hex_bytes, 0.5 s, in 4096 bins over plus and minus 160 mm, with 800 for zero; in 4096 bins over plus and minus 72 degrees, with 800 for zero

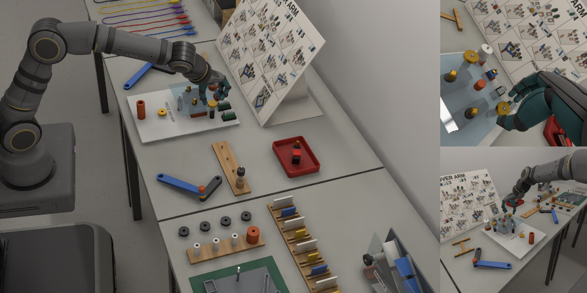R 19 1056 1244, 0 100 -1, 81 0 58, 36, tips 13 15 104, 18 64 105, 3 63 105. Camera 1134, 3 71 71, 100 -4 0

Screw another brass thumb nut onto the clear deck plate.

8037FA80080380639F8CC800800800800800800800800800
